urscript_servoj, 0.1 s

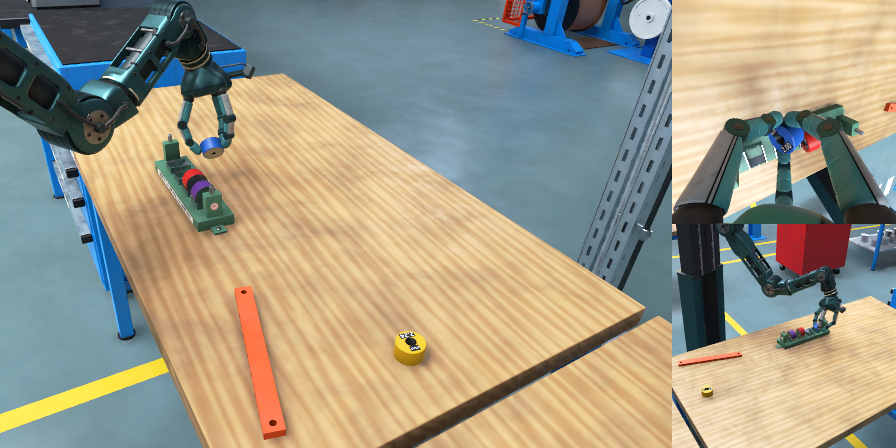R joints -8 35 87 -5 -92 153, 587 11 91, -7 -37 -93, -88 -42 23, 30, tips 0 -11 154, 9 5 153, -42 24 153. Torso joints 685. Base. Camera -137 -728 551, 72 45 -54, 56 -82 6
servoj([-0.1454, 0.6154, 1.5213, -0.0917, -1.6040, 2.6737])
rq_move(204)
set_thumb([0.000, -0.011, 0.154])
set_index([0.009, 0.005, 0.153])
set_middle([-0.042, 0.024, 0.153])
set_torso([0.685])
set_base([0.000, 0.000, 0.0000])

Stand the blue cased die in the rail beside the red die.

servoj([-0.2908, 0.6575, 1.3877, -0.3516, -1.7286, 2.6346])
rq_move(230)
set_thumb([0.000, -0.006, 0.152])
set_index([0.002, 0.001, 0.149])
set_middle([-0.029, 0.016, 0.151])
set_base([0.000, 0.000, -0.0001])
